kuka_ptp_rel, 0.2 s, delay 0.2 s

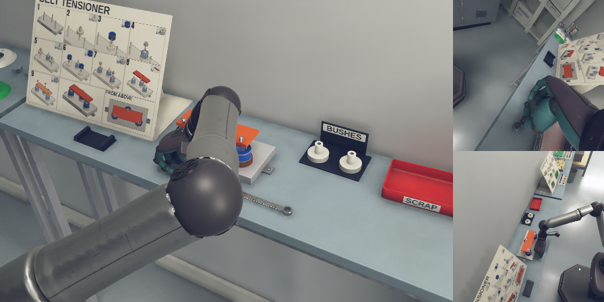R joints 50 62 71 88 -22 64 -80, 528 40 884, 0 0 -100, -10 99 0, 9, tips 17 30 106, 18 62 108, 6 45 63, -10 43 56, -22 41 51. Torso joints 606. Base. Camera -100 -523 1641, 64 43 -64, 52 -85 -6

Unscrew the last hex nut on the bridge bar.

PTP_REL {A1 0.53, A2 -2.75, A3 1.88, A4 -1.36, A5 1.99, A6 2.58, A7 1.46}
GRIP(9.2)
SET_middle({middle_x 0.0, middle_y 0.6, middle_z 2.9})
SET_little({little_x -0.1, little_y -0.2, little_z 1.6})
